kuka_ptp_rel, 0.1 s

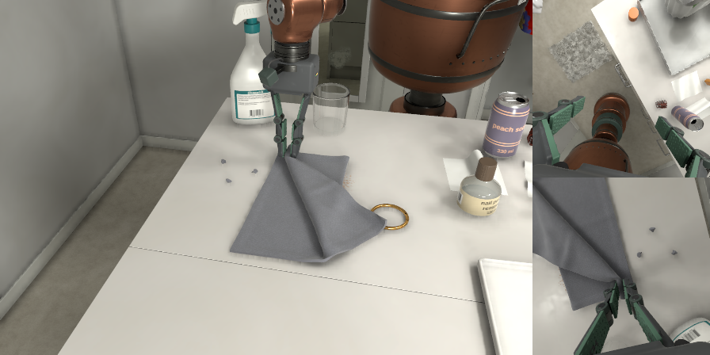R joints 63 132 -96 123 97 -50 51, 259 -686 36, 7 -8 -99, -75 -67 0, 12. L joints 110 42 -76 83 -69 97 -115, 510 -1 272, 0 0 -100, 0 -100 0, 138. Torso joints 407. Camera 970 -1164 571, -70 42 -58, 52 85 -2

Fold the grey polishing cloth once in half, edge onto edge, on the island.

R: PTP_REL {A1 0.09, A2 0.21, A3 0.26, A4 0.08, A5 0.22, A6 -0.33, A7 -0.12}
R: GRIP(27.6)
